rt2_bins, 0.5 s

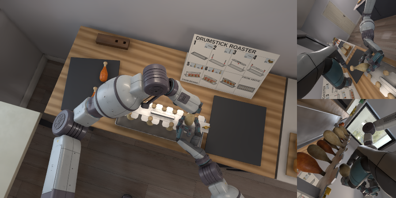R 651 -114 217, 97 16 17, -16 99 1, 22, tips 21 26 153, 23 83 155, 9 55 79. L 696 -86 332, 32 -20 -93, 29 95 -11, 25, tips 21 -27 153, 22 -90 155, 8 -55 93. Base. Camera 418 12 1216, 27 8 -96, 28 -96 0

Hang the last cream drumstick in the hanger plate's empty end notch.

0 141 144 151 130 113 132 241 128 128 128 128 128 128 128 128 128 128 128 128 128 128 128 201 128 128 128 128 128 128 128 128 128 128 128 128
